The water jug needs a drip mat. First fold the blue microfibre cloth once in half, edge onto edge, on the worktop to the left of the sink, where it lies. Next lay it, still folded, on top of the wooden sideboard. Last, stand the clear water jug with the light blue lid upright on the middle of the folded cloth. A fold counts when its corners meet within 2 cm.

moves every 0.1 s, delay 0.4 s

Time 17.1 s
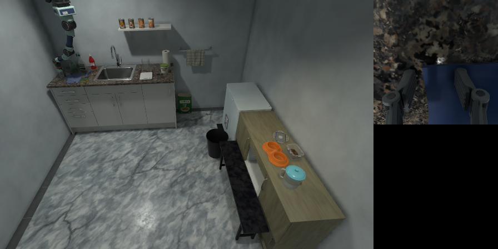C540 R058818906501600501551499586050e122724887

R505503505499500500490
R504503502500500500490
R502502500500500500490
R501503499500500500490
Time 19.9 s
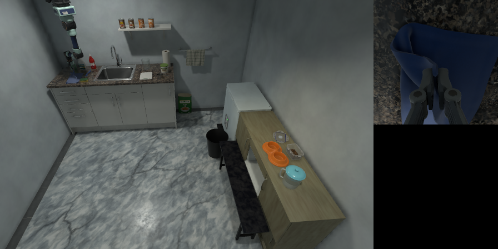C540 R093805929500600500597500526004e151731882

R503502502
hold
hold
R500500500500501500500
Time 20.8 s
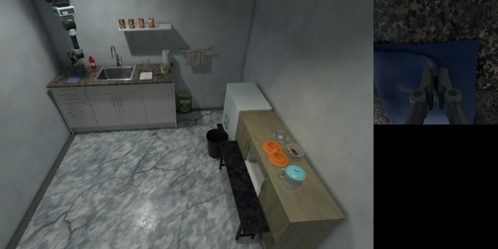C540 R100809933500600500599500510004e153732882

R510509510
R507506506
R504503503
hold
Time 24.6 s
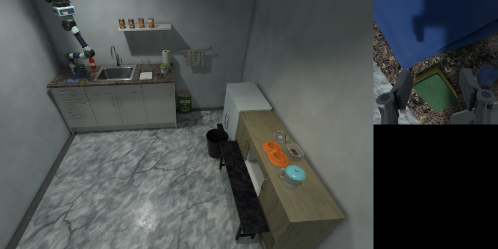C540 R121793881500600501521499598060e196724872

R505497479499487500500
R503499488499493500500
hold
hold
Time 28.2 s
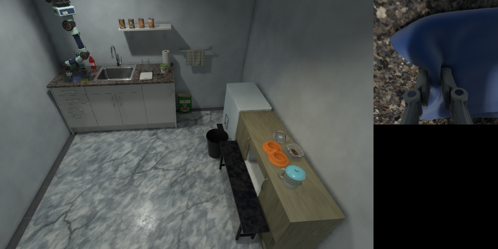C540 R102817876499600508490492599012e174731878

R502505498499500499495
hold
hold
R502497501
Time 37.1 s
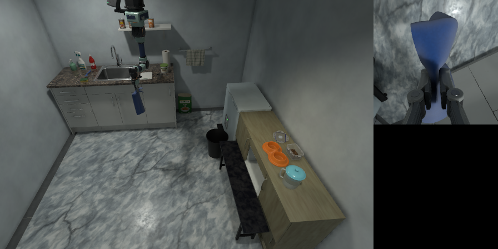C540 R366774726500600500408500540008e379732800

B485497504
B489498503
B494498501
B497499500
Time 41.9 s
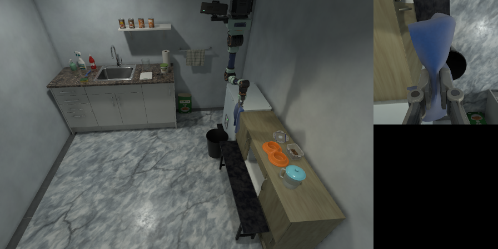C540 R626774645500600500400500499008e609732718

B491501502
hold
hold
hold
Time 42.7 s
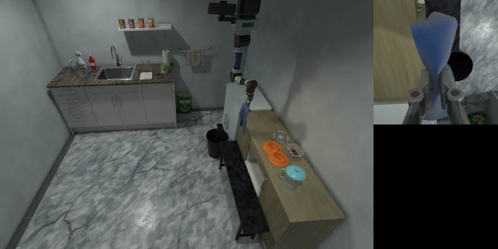C540 R638774644500600500400500497008e619732717

R500507500e500507500
R500515500e500516500
R500523500e500522500
R500527500e500523501
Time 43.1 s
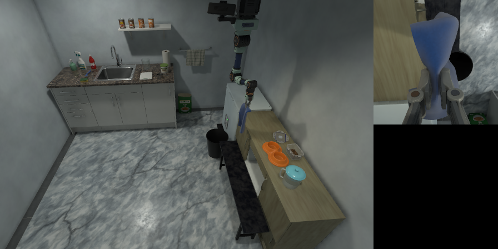C540 R638774644500600500400500497008e619732717

R500526500e500522501
R500525500e500523501
R500521500e500522500
R500517500e500522499
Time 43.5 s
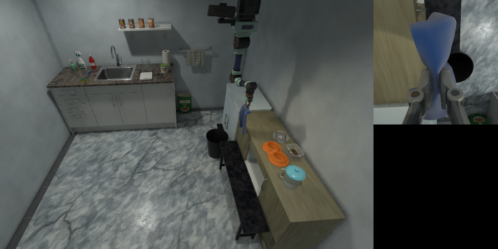C540 R638781644500600500400500497008e619739717

R500509500e500517499
hold
hold
hold
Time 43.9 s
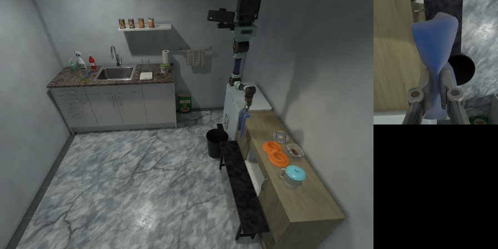C540 R638791644500600500400500497008e619749717

hold
hold
hold
hold
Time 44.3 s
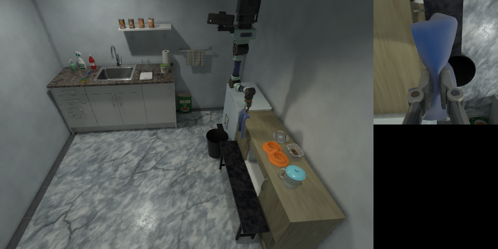C540 R638793644500600500400500497008e619751717

hold
hold
hold
hold
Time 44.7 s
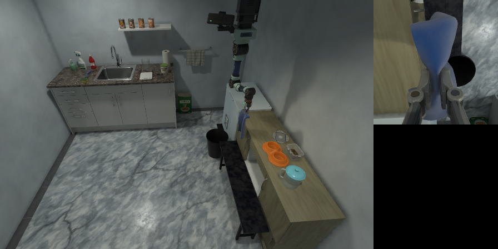C540 R638793644500600500400500497008e619751717

hold
hold
hold
hold
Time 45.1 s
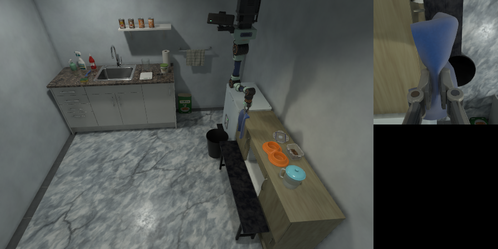C540 R638793644500600500400500497008e619751717

hold
hold
R500501512
R500501526500499500500
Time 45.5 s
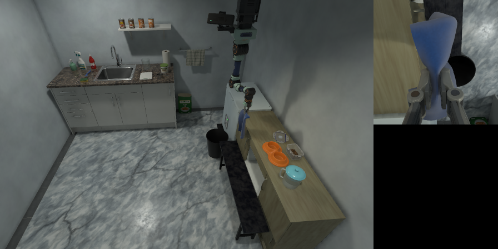C540 R638793644500600500400500497008e619751717

R499502539500498500500
R500502543
R506503546501498500500
R515503545501498500500
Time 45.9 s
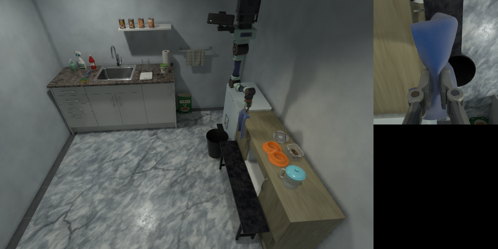C540 R638793649500600500400500497008e617750721

R528503535
R538502524
R547502514
R550501507501499498500
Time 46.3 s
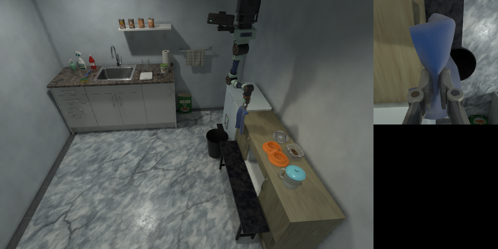C540 R640794665499600499400499495008e609747736

R553501504
R552501503
R551501503
R552502503
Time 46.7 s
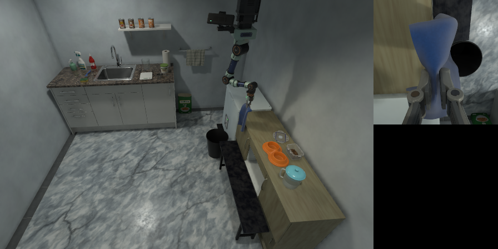C540 R656795674499600499400499494008e605749728

R551506503
R549511503
R547518502500499497500
R545524502499499495500
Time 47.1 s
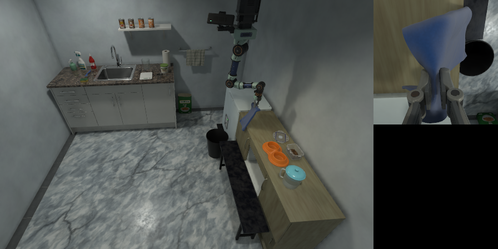C540 R677795676499600500400499494008e616751716

R539531502499500493500
R536535502498500492500
R532539502498499492500
R531539502498499492500
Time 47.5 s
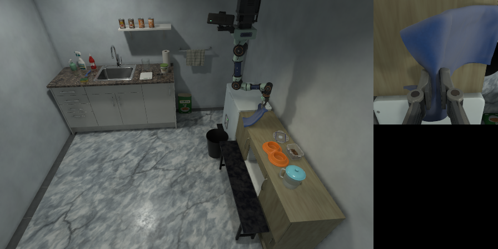C540 R696802677501600500400501494008e628750710

R530540501498500493500
R529537501498500493500
R527534501498500493500
R524529501499500493500
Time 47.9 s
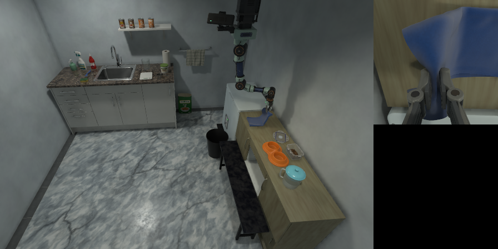C540 R710817678509600497401508493008e636749708

R520522500499500494500
R514514499499500495500
R508507500
R503502499
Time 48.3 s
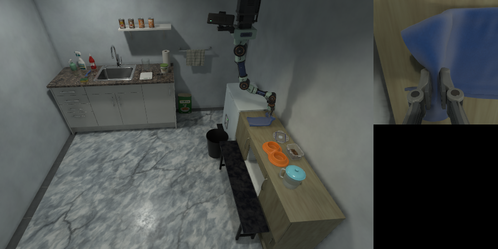C540 R721832678516599495401516493008e646746705

hold
R501500499
hold
hold
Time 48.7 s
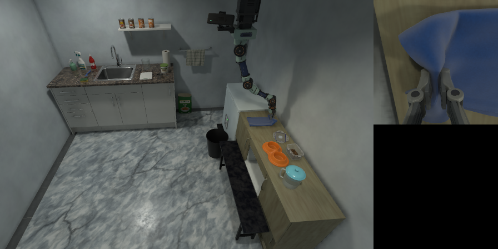C540 R726837679521598494402520493008e650745704

R500500500500500499500
R500500500500500499540
R500499500500500500540
R501498500500500500540
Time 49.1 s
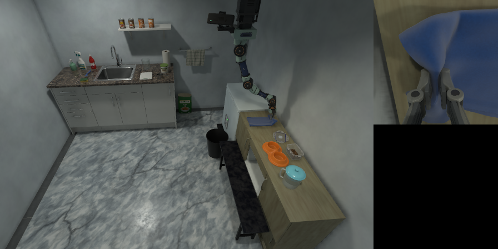C540 R726837678521598494402521493008e650745704

R501496500500500500538
R500493500
R499487500
R499480500
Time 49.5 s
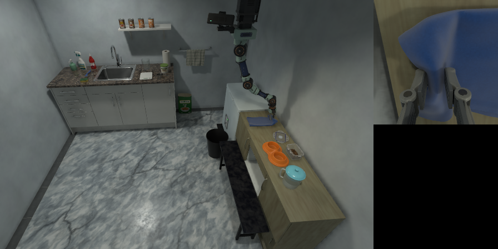C540 R726837678521598494402521493034e650745704

R499474500
R497473500
R492477499500500500500
R490485499
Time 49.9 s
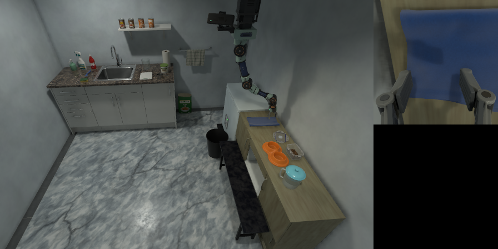C540 R726832678521597494402521493060e647746705

hold
R499499500
hold
hold
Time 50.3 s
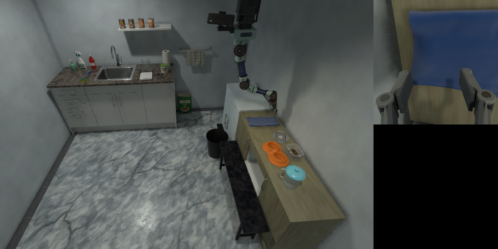C540 R723822678522597494403521493060e641748707

R493495489498502500466
R486490476496503501500
R478486465494505501500
R476484461492506501500
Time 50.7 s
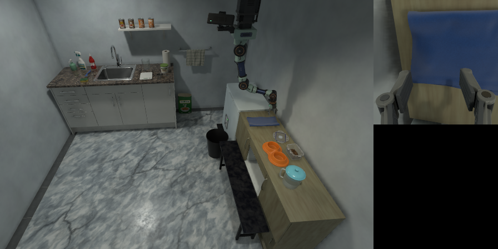C540 R723822678522597494402521493060e640748707

R472483457491506502500
R472482455491506503500
R470483454491507503500
R470484455491507503500
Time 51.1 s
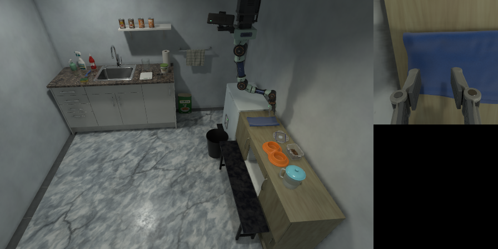C540 R715816666520597485402520498026e635749707

R468485454491508503500
R469485454490508504500
R468487454490508504500
R468489453490508505500
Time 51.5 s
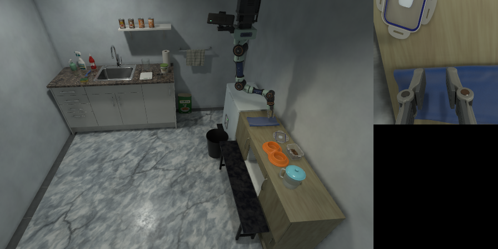C540 R701809645514595471401516505026e631750706

R469492453490508505500
R469494452489508506500
R467497451488509507500
R468499453488509507500
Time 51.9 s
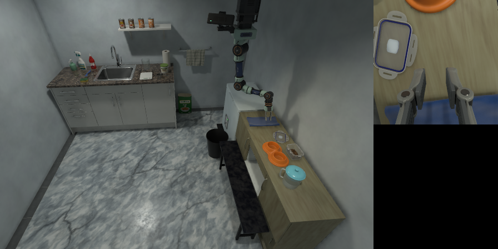C540 R688804627505591458402512514026e630750705

R469502455489509508500
R470504458489509508500
R474505464491508507500
R479505473493507506500
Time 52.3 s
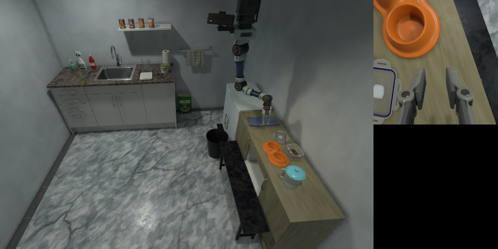C540 R677803610493584447403507523026e632749700

R488502484495504504500
hold
hold
hold
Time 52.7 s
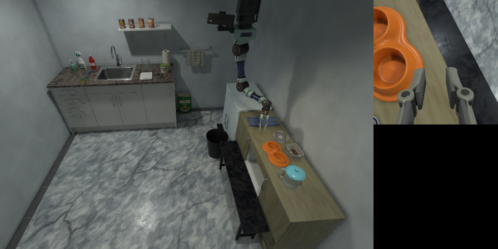C540 R665805595479576439406501534026e635747692

hold
B499505500
B498515500
R500500498 B496527500
B494537500
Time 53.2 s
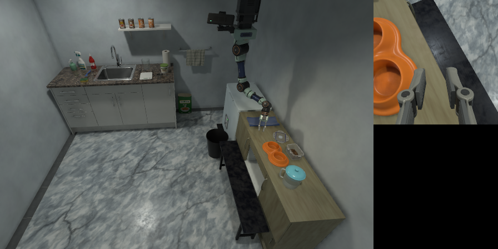C540 R664805594477574437406500535026e635747692

B492546500
B491554500
B490561500
B489566500
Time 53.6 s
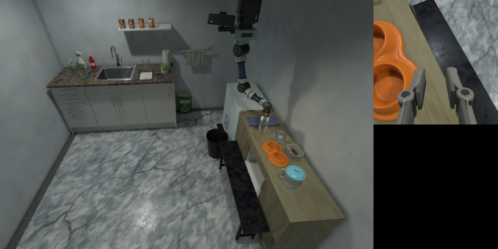C540 R666805587477574437406500535026e637747682

B489568500
B489570500
B489569500
B489567500
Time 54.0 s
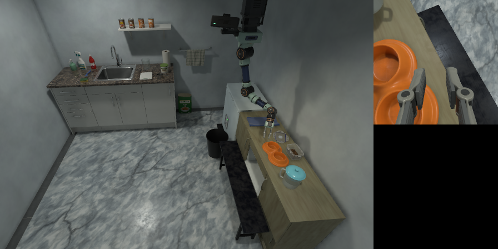C540 R671805563477574437406500535026e642746658

B490562501
B490557501
B492549500
B493541500
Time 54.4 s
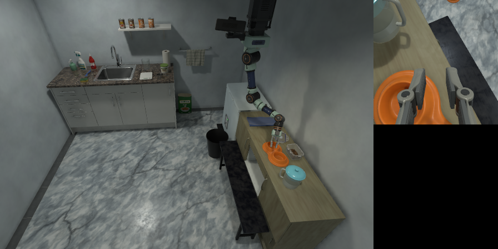C540 R677805535477574437406500535026e648746630

B495530500
B497520500
hold
hold
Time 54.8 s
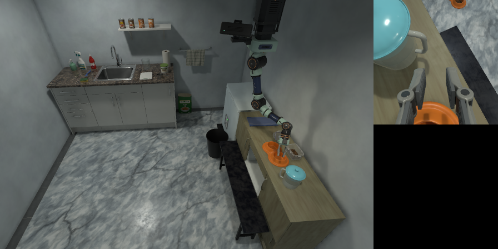C540 R682805512477574437406500534026e653746609

hold
hold
hold
hold
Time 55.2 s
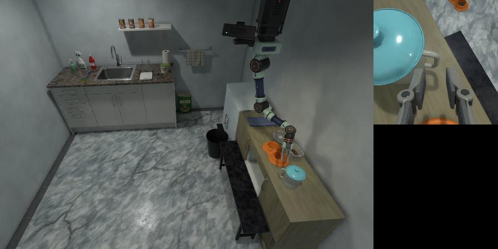C540 R684805505477574437406500534026e654746604

R500502500
R500508500e500508500
R500516500e500517500
R500522500e500523500
R500521500e500523500
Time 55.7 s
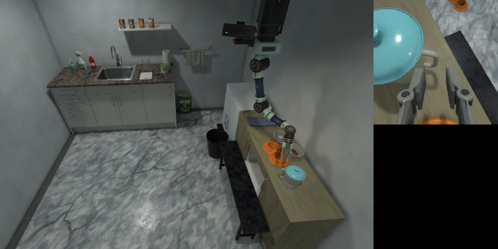C540 R683805506477574437406500534026e654746604

R500516500e500518500
R500507500
hold
hold
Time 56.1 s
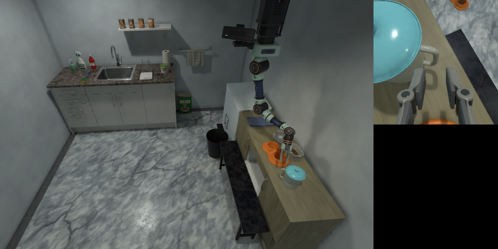C540 R683812506477574437406500534026e654754604

hold
R500501499
R498505495
R496510490500501500500
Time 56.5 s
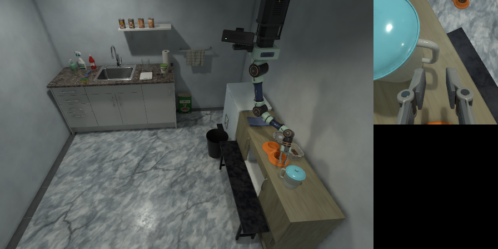C540 R683815506477574437406500534026e654756604

R494515485
R495517482500501500500
R494518482
R494519482
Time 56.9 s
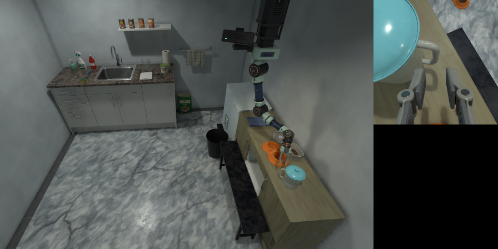C540 R683817504477574437406500535026e655756602

R494519484
R495515487
R496512490
R498509492
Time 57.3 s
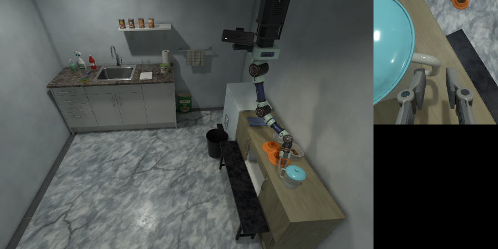C540 R680826496476574437407500536026e658752593

R499505496
hold
hold
hold
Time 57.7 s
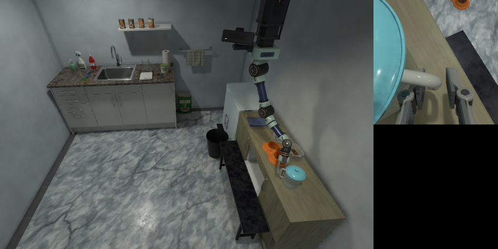C540 R678830492476574437407500536026e661748586

R500500499500500500474
hold
hold
hold
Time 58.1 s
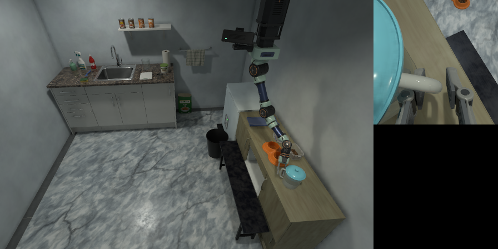C540 R678830492476574437407500536026e661747585

R500500501
hold
hold
hold
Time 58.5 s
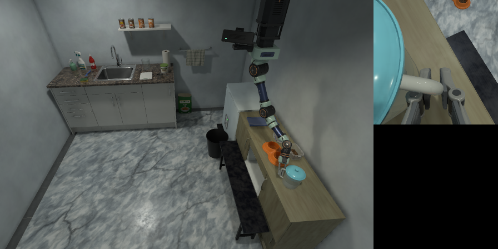C540 R678830491477574437407501536011e661747585

R499495500500500501500
R499489500
R500482500499500499500
R501477499498500497500
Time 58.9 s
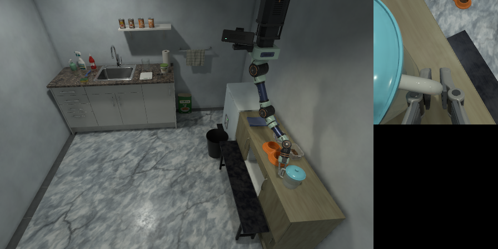C540 R678830491477574437407502536010e661748586

R503475498
R502476498497500496500
R502484499
hold
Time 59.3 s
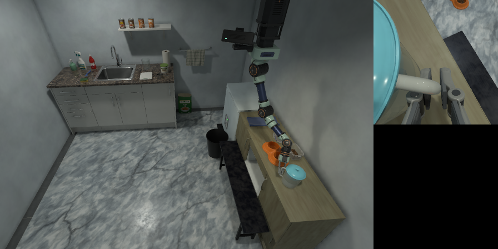C540 R678825492477575438407501536010e658750590

hold
hold
R501498499
hold
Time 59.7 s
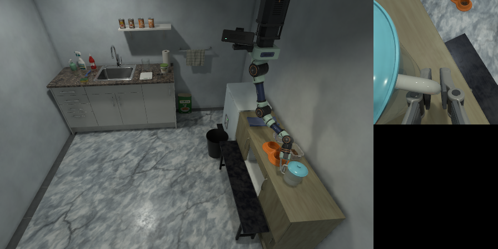C540 R678819492478574437407503536010e657752593

hold
R501498498
hold
R501498499498500497500
